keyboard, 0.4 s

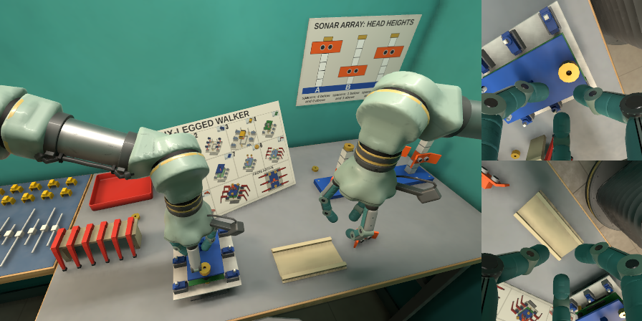R 206 378 290, 0 100 0, -84 0 -55, 30, tips 0 -23 146, 20 12 147, -20 11 147. L -94 454 268, -1 100 0, 25 0 -97, 28, tips 0 22 146, 21 -11 147, -18 -10 146. Base. Head -13 38. Camera 602, 0 62 79, 100 0 0

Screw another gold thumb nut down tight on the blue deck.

R> x1 L> a48 r4 w42 q38 z2 thumb 0 1 0 middle -1 -1 1
